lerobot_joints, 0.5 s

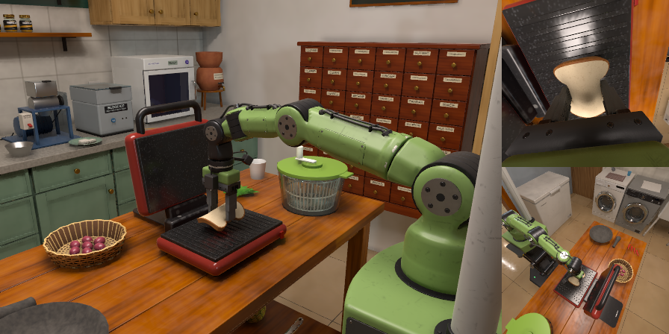R joints 6 73 -5 37 -15 69 -82, 589 -51 105, 0 1 -100, -100 2 0, 55. Torso joints 330. Camera -120 688 559, 60 -74 -30, -77 -64 0
{"j1.pos": 5.7, "j2.pos": 73.1, "j3.pos": -4.9, "j4.pos": 37.0, "j5.pos": -14.6, "j6.pos": 69.4, "j7.pos": -82.1, "grip.pos": 59, "t1.pos": 330.1}

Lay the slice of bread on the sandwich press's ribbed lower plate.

{"j1.pos": 7.1, "j2.pos": 78.6, "j3.pos": -5.2, "j4.pos": 31.9, "j5.pos": -14.6, "j6.pos": 69.0, "j7.pos": -84.3, "grip.pos": 100, "t1.pos": 330.1}
